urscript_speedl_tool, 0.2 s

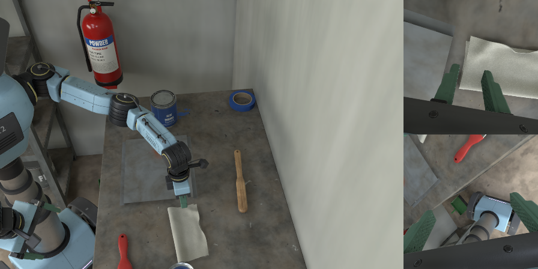R -412 914 538, 28 89 36, -26 43 -86, 110. L -76 1104 770, 5 100 -6, 19 -7 -98, 34. Camera 1158, -1 72 70, 100 1 0

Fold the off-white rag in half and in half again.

speedl(in_tool([0.000, 0.000, 0.000, 0.00, 0.00, 0.00]), a=5) # right
rq_move(0) # right
speedl(in_tool([-0.022, 0.009, 0.086, 0.00, 0.00, -0.06]), a=5) # left
rq_move(177) # left
